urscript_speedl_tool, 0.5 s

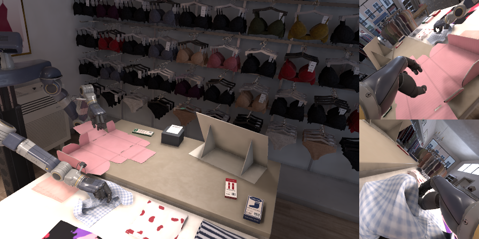R -273 831 895, 48 87 -13, 86 -50 -14, 0, tips 19 46 122, 24 53 125, 8 54 125, -10 43 55, -22 42 50. L -443 696 1348, 6 98 -18, -73 17 66, 41, tips 15 -19 124, 24 -75 126, 6 -75 125, -10 -40 66, -21 -39 59. Base. Camera 820, 3 41 91, 100 -7 0

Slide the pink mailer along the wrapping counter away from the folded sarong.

speedl(in_tool([0.002, 0.001, 0.000, 0.00, 0.00, 0.00]), a=5) # right
rq_move(151) # right
set_thumb([-0.009, -0.095, 0.023]) # right
set_index([0.006, 0.059, 0.011]) # right
set_middle([0.001, 0.063, 0.014]) # right
set_ring([0.000, -0.003, 0.013]) # right
set_little([0.002, -0.006, 0.015]) # right
speedl(in_tool([0.000, 0.000, 0.000, 0.00, 0.00, 0.00]), a=5) # left
rq_move(146) # left
set_thumb([0.000, 0.000, 0.000]) # left
set_index([0.000, 0.000, 0.000]) # left
set_middle([0.000, 0.000, 0.000]) # left
set_ring([0.000, 0.000, 0.000]) # left
set_little([0.000, 0.000, 0.000]) # left
set_base([0.000, 0.000, 0.002])
